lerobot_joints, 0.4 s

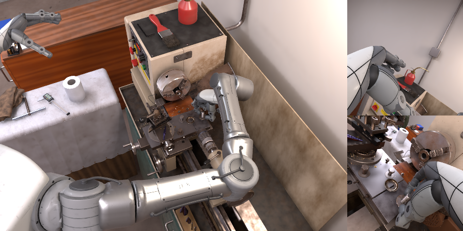R joints 50 62 -45 84 108 -71 -47, 657 -340 231, -12 4 -99, 32 95 0, 10, tips 17 32 123, 18 70 124, 7 48 73, -11 45 65. L joints 54 38 9 141 -126 94 -87, 487 84 642, 37 -85 -37, -91 -27 -31, 104, tips 9 10 133, 25 -112 135, 7 -113 135, -11 -113 131. Torso joints 870. Camera -83 -548 1252, 55 25 -80, 37 -93 -3
{"right_j1.pos": 50.1, "right_j2.pos": 61.8, "right_j3.pos": -44.6, "right_j4.pos": 83.6, "right_j5.pos": 107.7, "right_j6.pos": -70.9, "right_j7.pos": -46.6, "right_grip.pos": 10, "right_thumb_x.pos": 16.6, "right_thumb_y.pos": 32.3, "right_thumb_z.pos": 122.6, "right_index_x.pos": 17.8, "right_index_y.pos": 70.1, "right_index_z.pos": 123.8, "right_middle_x.pos": 6.9, "right_middle_y.pos": 47.7, "right_middle_z.pos": 73.5, "right_ring_x.pos": -10.7, "right_ring_y.pos": 44.5, "right_ring_z.pos": 65.1, "left_j1.pos": 53.7, "left_j2.pos": 38.1, "left_j3.pos": 9.1, "left_j4.pos": 140.9, "left_j5.pos": -126.5, "left_j6.pos": 93.5, "left_j7.pos": -87.2, "left_grip.pos": 100, "left_thumb_x.pos": 8.8, "left_thumb_y.pos": 9.9, "left_thumb_z.pos": 133.1, "left_index_x.pos": 24.9, "left_index_y.pos": -112.5, "left_index_z.pos": 134.8, "left_middle_x.pos": 6.5, "left_middle_y.pos": -112.5, "left_middle_z.pos": 135.3, "left_ring_x.pos": -11.4, "left_ring_y.pos": -113.2, "left_ring_z.pos": 131.3, "t1.pos": 869.8}

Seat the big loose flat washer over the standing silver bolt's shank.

{"right_j1.pos": 49.2, "right_j2.pos": 61.3, "right_j3.pos": -44.7, "right_j4.pos": 83.2, "right_j5.pos": 107.1, "right_j6.pos": -70.1, "right_j7.pos": -47.3, "right_grip.pos": 8, "right_thumb_x.pos": 16.6, "right_thumb_y.pos": 32.8, "right_thumb_z.pos": 122.1, "right_index_x.pos": 18.3, "right_index_y.pos": 68.6, "right_index_z.pos": 123.3, "right_middle_x.pos": 6.9, "right_middle_y.pos": 47.7, "right_middle_z.pos": 73.6, "right_ring_x.pos": -10.7, "right_ring_y.pos": 44.1, "right_ring_z.pos": 65.1, "left_j1.pos": 53.7, "left_j2.pos": 38.1, "left_j3.pos": 9.1, "left_j4.pos": 140.9, "left_j5.pos": -126.5, "left_j6.pos": 93.5, "left_j7.pos": -87.2, "left_grip.pos": 100, "left_thumb_x.pos": 8.8, "left_thumb_y.pos": 9.9, "left_thumb_z.pos": 133.1, "left_index_x.pos": 24.9, "left_index_y.pos": -112.5, "left_index_z.pos": 134.8, "left_middle_x.pos": 6.5, "left_middle_y.pos": -112.5, "left_middle_z.pos": 135.3, "left_ring_x.pos": -11.4, "left_ring_y.pos": -113.2, "left_ring_z.pos": 131.3, "t1.pos": 869.8}
